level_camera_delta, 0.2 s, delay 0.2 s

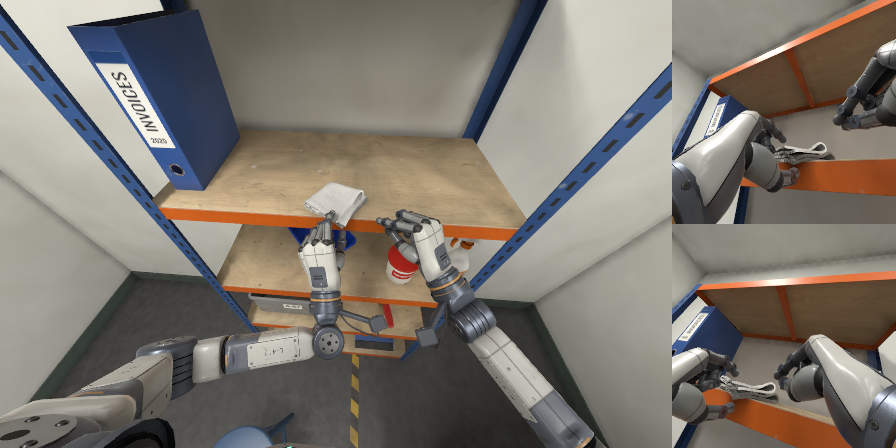R 95 327 301, -64 18 75, 3 -97 26, 0, tips 10 45 122, 21 49 125, 6 44 68, -10 41 61, -21 40 55. L 2 361 323, 23 3 97, 38 92 -12, 28, tips 15 -17 124, 15 -76 125, 7 -43 74, -10 -40 66, -21 -39 60. Camera 1666, 0 74 67, 100 0 0

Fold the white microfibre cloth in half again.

R500500500t502500500i500499500m500500501r500500500l500500501 L502500510500500500500t500500500i500500500m500500500r500499500l500500500
